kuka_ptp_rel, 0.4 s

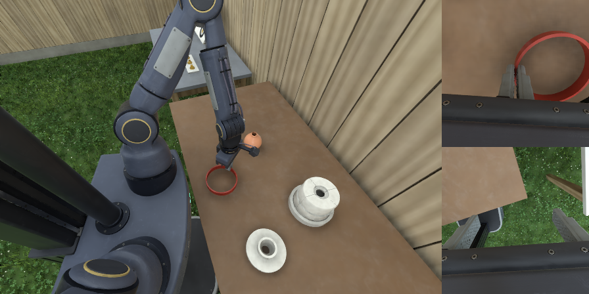R joints 19 8 -6 98 -19 66 -19, 375 -424 255, 0 0 -100, 0 -100 0, 110. L joints 13 38 12 133 -73 29 32, 320 199 35, 0 0 -100, -58 -82 0, 4. Torso joints 586. Base. Camera 265 -208 681, 4 61 -79, 100 -8 -2

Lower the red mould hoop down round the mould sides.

L: PTP_REL {A1 0.71, A2 -1.77, A3 1.37, A4 0.19, A5 2.92, A6 1.10, A7 -2.73}
L: GRIP(0.3)
